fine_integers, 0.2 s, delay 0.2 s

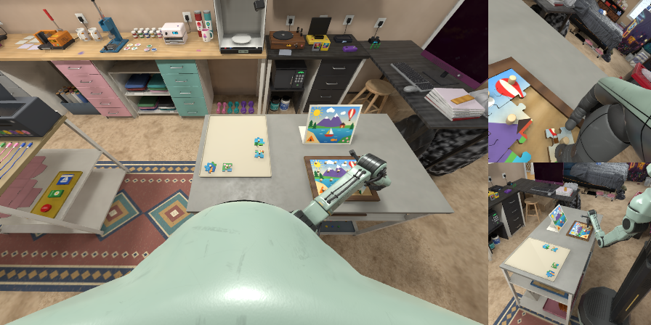R 436 -584 46, 0 0 -100, 10 -99 0, 14, tips 20 33 149, 20 79 150, 8 53 89, -13 48 79. Base. Head 0 57. Camera 100 -19 774, 54 1 -84, 0 -100 -1
43612,-58351,4626,31370,1638,71,1405,1959,3288,14869,2034,7937,15010,813,5269,8950,-1349,4815,7948,0,0,0,0,9999

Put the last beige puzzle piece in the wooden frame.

43598,-58358,4161,31411,1148,71,1430,1943,3294,14871,1968,7995,14993,807,5279,8970,-1351,4853,7933,-6,5,1,-10,9998
